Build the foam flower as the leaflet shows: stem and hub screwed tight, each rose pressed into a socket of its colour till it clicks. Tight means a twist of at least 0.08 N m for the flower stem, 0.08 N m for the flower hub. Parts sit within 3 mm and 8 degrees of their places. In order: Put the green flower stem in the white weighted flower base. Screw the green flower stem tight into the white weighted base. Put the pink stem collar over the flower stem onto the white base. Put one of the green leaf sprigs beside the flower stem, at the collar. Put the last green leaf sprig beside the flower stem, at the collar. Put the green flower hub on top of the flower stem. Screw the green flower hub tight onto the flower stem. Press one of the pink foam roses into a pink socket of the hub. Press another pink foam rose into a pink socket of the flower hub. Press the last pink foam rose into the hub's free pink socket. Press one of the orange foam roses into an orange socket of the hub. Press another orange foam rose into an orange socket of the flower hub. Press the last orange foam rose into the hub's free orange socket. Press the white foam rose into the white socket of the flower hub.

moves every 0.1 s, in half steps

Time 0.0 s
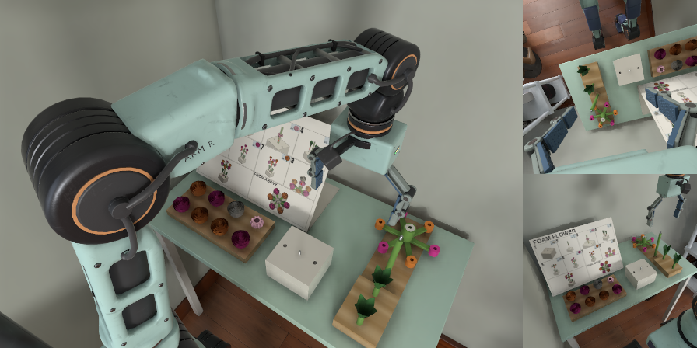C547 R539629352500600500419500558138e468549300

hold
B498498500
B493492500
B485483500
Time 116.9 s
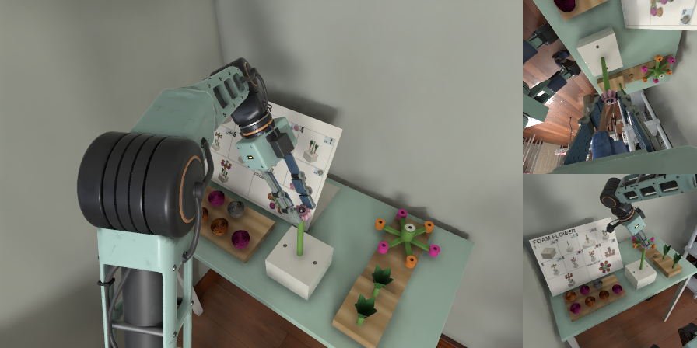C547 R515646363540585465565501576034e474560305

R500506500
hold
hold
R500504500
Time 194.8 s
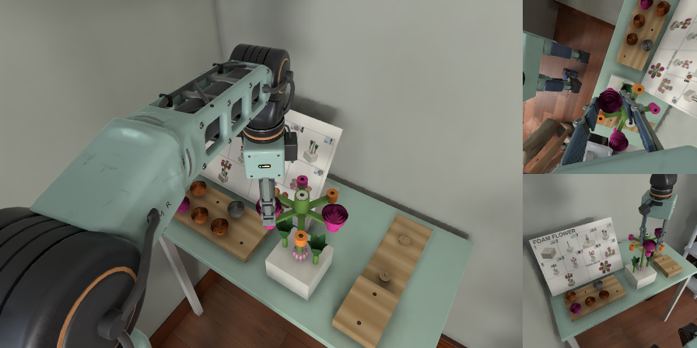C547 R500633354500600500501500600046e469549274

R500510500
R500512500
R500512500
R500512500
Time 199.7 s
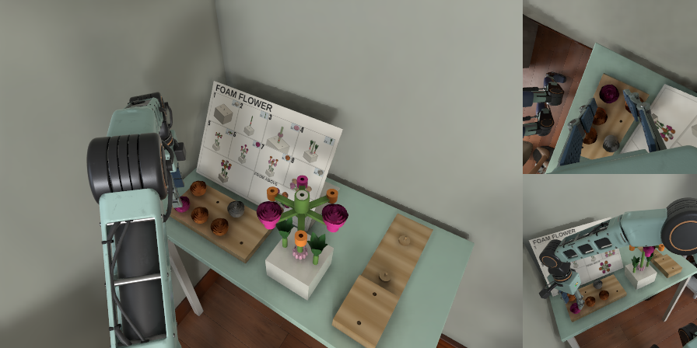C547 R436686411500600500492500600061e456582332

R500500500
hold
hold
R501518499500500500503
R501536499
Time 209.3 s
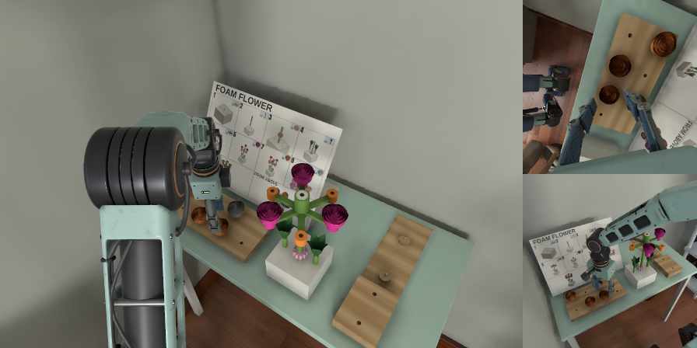C547 R465687390500600500501500600062e468567318

R500544497
R501542499
R500534500
R500524500500500500460
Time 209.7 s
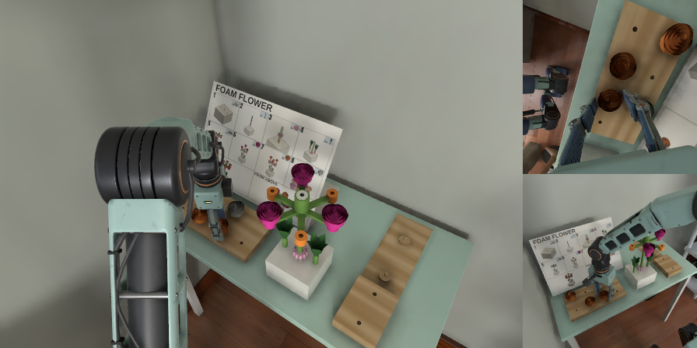C547 R465696389500600500501500600057e468571321

R500512500500500500460
R500502500500500500460
R500500500500500500490
R500496500500500500490
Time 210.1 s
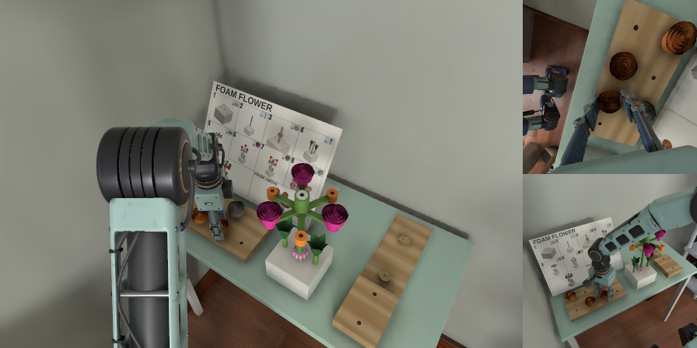C547 R465697389500600500501500600047e468571322

R499478499501500499490
R500454497
R505430494500508500500
R512416489499516501500
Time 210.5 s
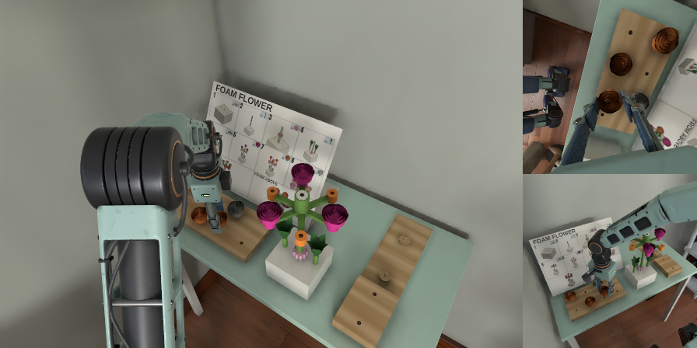C547 R466686388500600501505499600046e467567317

R523402486499518501500
R534394482499518499500
R543394482499518499500
R548394481497516500500
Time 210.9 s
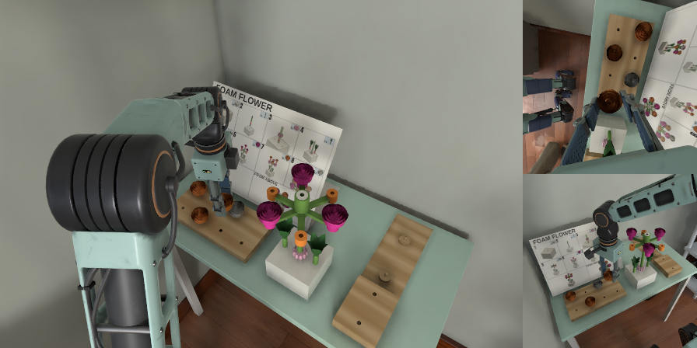C547 R473663384500600501519499598046e468559305

R551396481499514501500
R555400480500514500500
R561402476499514499500
R567406476497514500500
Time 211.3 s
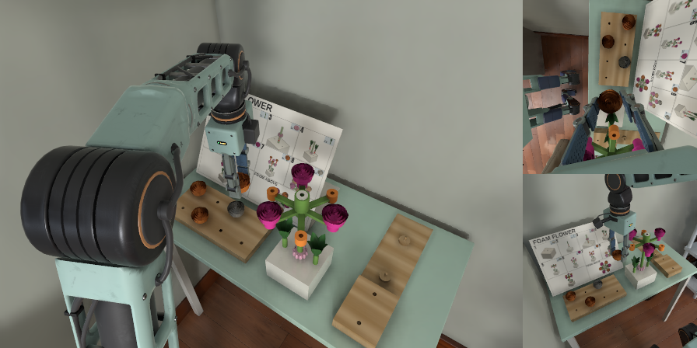C547 R484643380500600501528499596046e470555295

R574414477497514500500
R584416478499516499500
R588428479499516499500
R595438480500518500500
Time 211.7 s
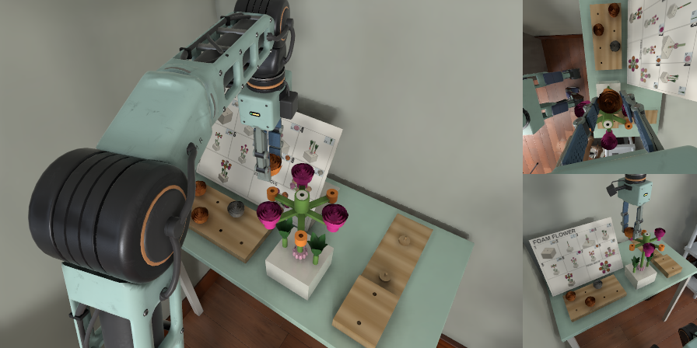C547 R504623375500600500540500592046e473554293

R604458479500520500500
R609476479499522499500
R604508482499526499500
R590536483499528499500
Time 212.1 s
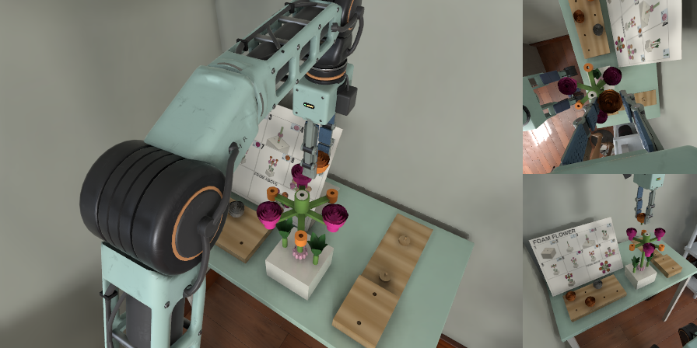C547 R524620371499600500554500584046e480557296

R562550488501524499500
R532550494501518499500
R510538498
R503528500
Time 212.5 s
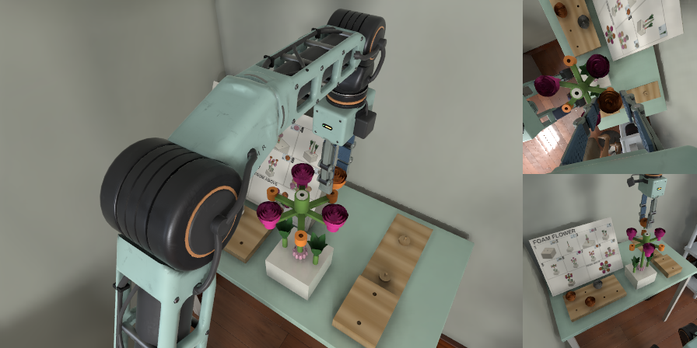C547 R532630369500600500565500576046e483558298

hold
R500504500
hold
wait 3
R500502500
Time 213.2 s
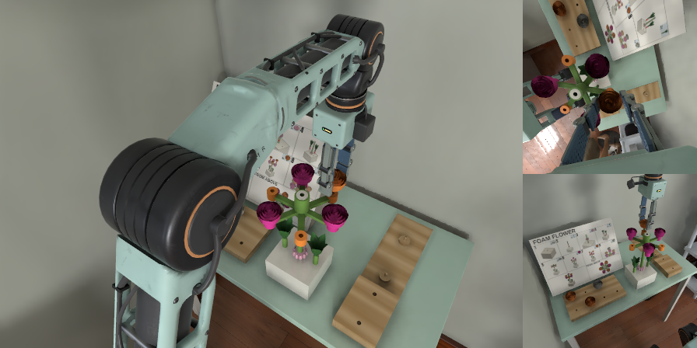C547 R533632369500600500565500576046e482558298

R499506499
R499510499
R500510500
R500510500
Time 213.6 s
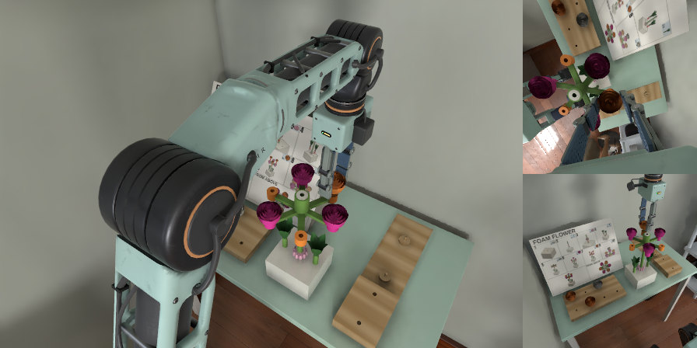C547 R532634369500600500565500576046e482558298

R500510500
R500510500
R500512500
R500512500
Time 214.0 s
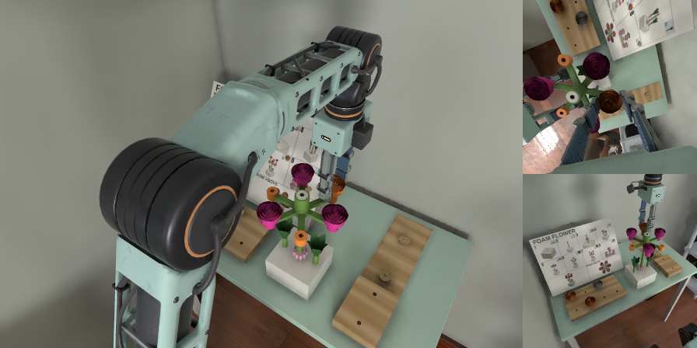C547 R532636369500600500565500576046e482558298

R500512500
R500510500
R500512500
R497516500
R500500500
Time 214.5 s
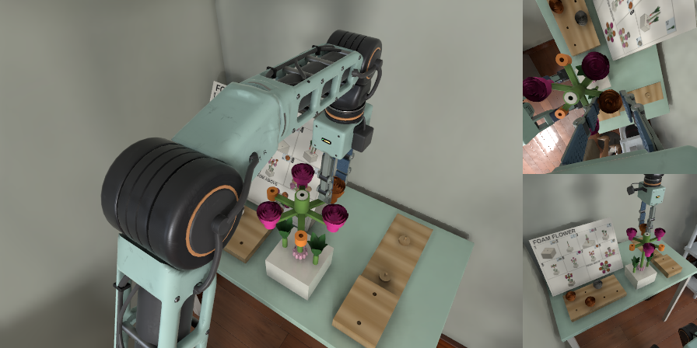C547 R533637369500600500565500576046e483558298

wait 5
R497498500
hold
hold
hold
hold
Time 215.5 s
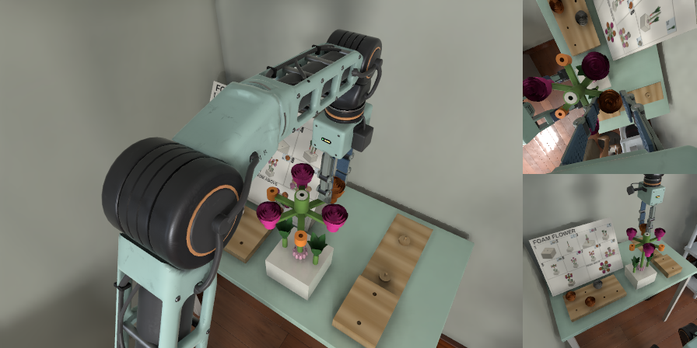C547 R533637369500600500565500576046e483558298

R499498501500502500515
R499498501500502500512
R499498499501500499500
hold
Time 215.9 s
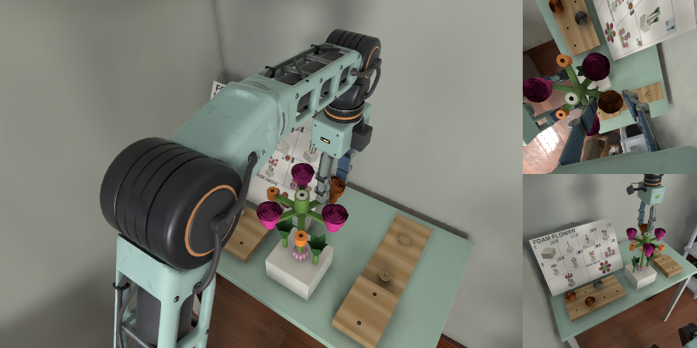C547 R532637369500600500565500576059e482558298

R500486500
R500466500
R488446511500498500500
R467434532500494500500
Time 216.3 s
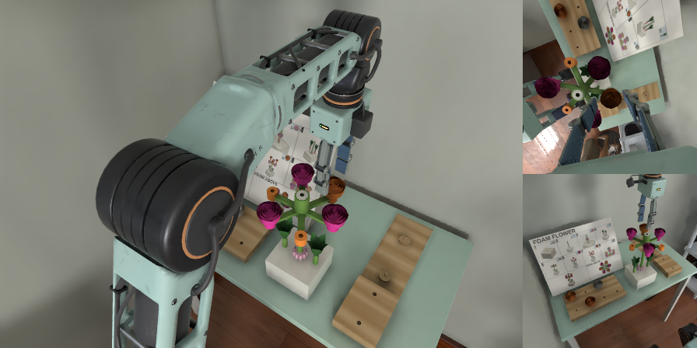C547 R530628371500600501564499577059e482558297

R437452554500490503504
R413486565500488503500
R402516566501486501500
R395534562501486501497
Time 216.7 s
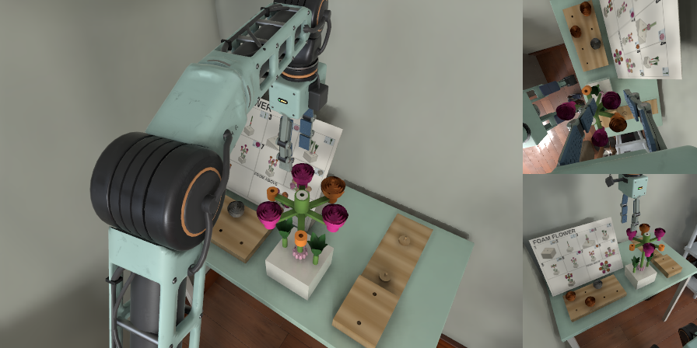C547 R512626384499600501556500583062e479559303

R397544553501486501500
R395552546500486503500
R398558540501486501500
R400564537501488501500
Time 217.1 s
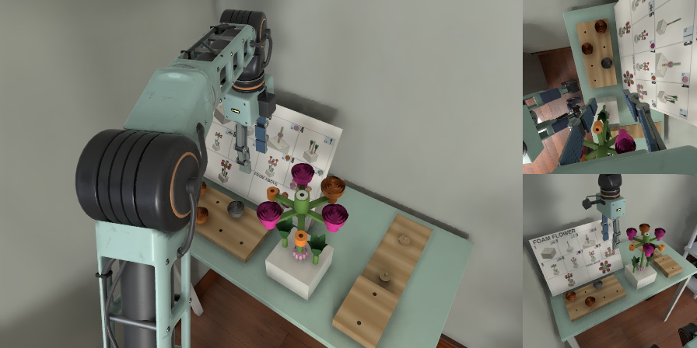C547 R489638394498600501548500588060e473561308

R401568533501488501500
R407574527500488500504
R406580521500490500500
R409584516501490499500
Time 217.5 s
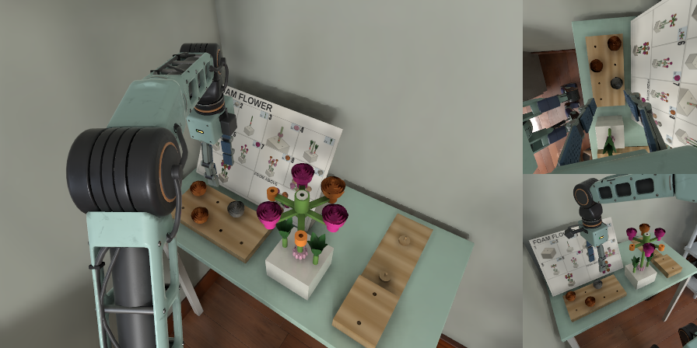C547 R469655399499600500540500591064e467565314

R413588511501490499500
R417594507500492500500
R435594501500494500500
R452592497
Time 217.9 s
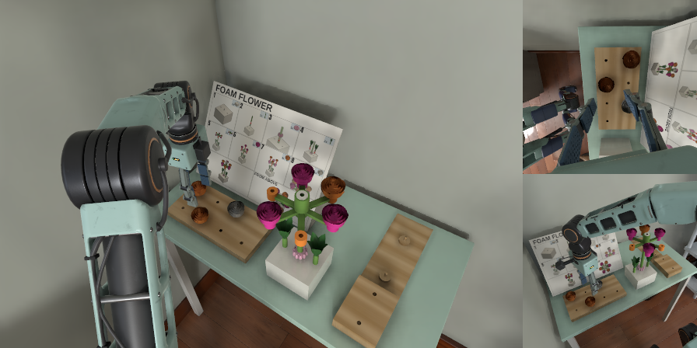C547 R452675400500600500535501594064e460569320

R471576496501500499503
R489556498501500499503
R497530500501500501503
R501512501501500501495
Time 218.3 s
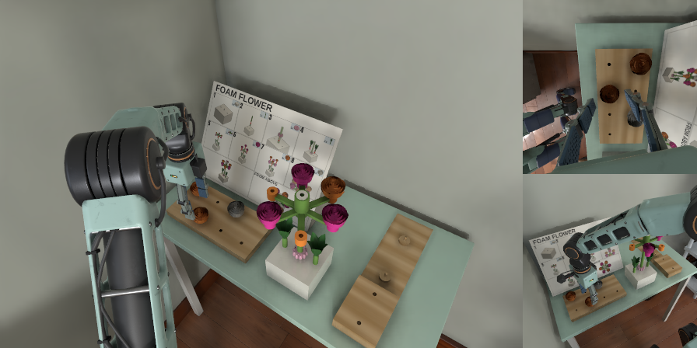C547 R450685400500600500535500594067e458573324

hold
hold
hold
hold
R500518497
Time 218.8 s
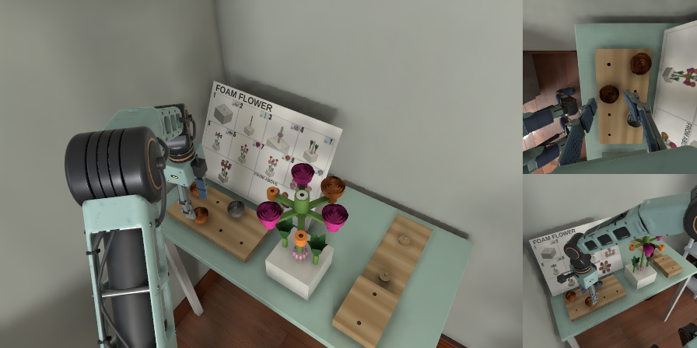C547 R450686400500600500535500594062e458573324

R500536497500500500497
R499544499
R499542499
R500534500500500500500
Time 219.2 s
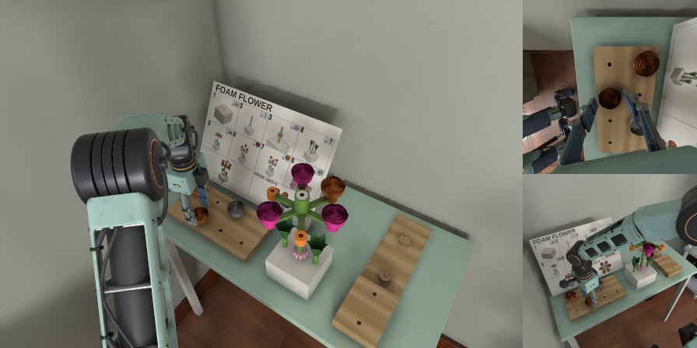C547 R450694400500600500535500594059e457576327

R500524500500500500460
R500512500500500500460
R501504499500500500460
R500500500500500500490
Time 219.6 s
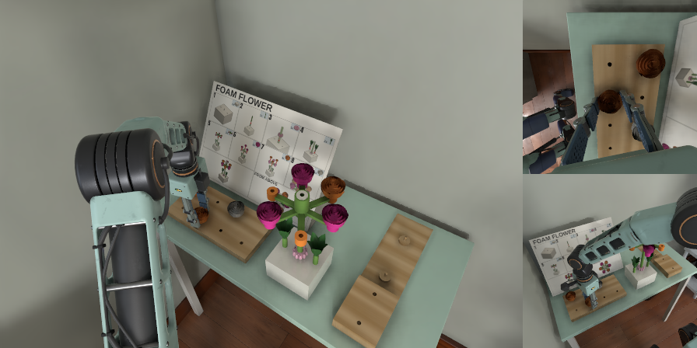C547 R450697400500600500535500594046e457577328

R500496500500500500490
R500478500500500500490
R503454497
R514430491
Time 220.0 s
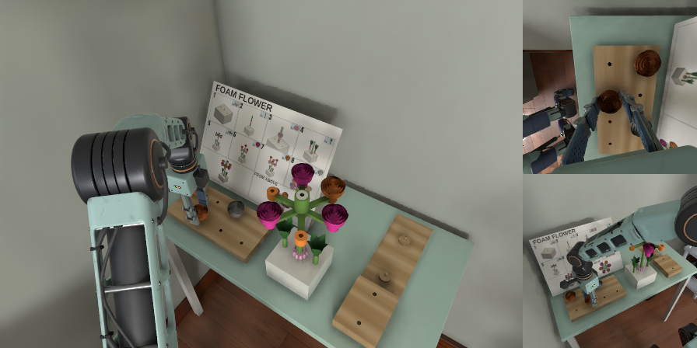C547 R450692400500600501535499594045e457575326

R527416484
R541402478
R546396472
R550394467
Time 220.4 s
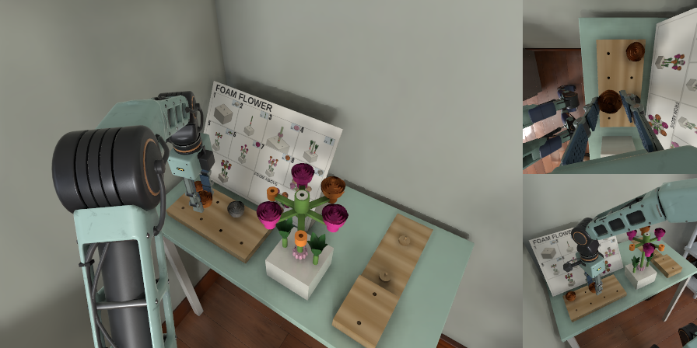C547 R458672395500600501535499594045e461565315

R554396463
R560398462
R563400462
R565406459
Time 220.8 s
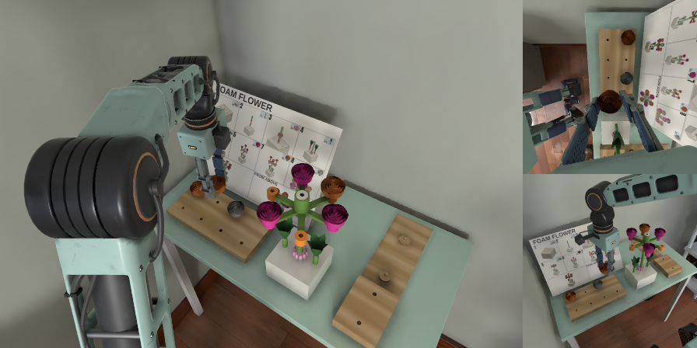C547 R470649387500600501535499594045e465557301

R568410456
R571412450
R572418446
R574428440
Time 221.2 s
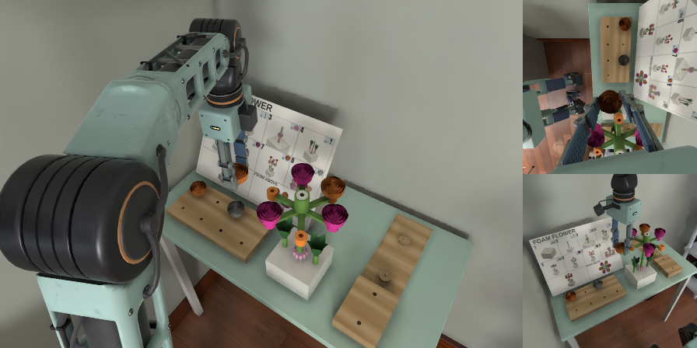C547 R485630376500600501535499594045e468553290

R579434434
R579450426
R578466417
R577494410
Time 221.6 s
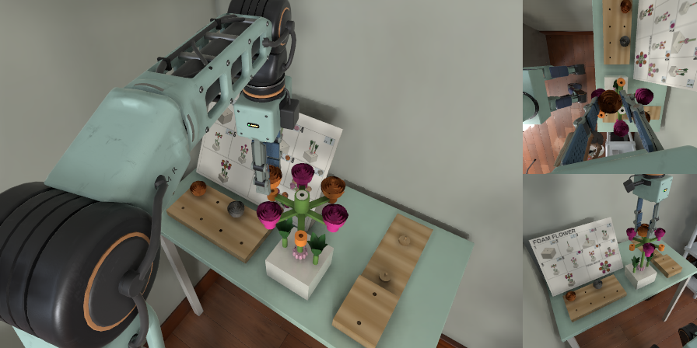C547 R503619360500600501535499594045e470550278

R568522414
R550546432
R528554453
R513548477
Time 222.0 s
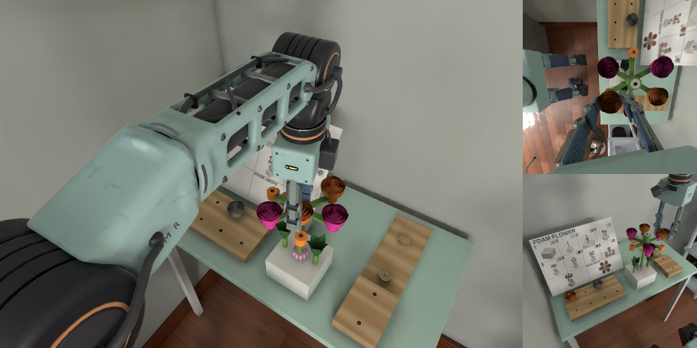C547 R514627345500600500535500594045e469549270

R505532491
R503516500
hold
hold
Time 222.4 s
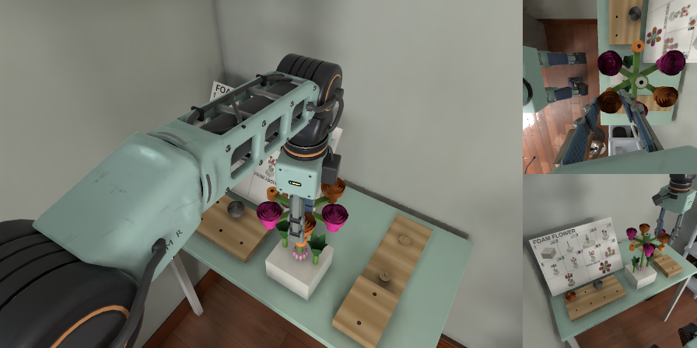C547 R515631344500600500535500594045e469549270

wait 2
R499500501
R496502502
R496506502
R499508501
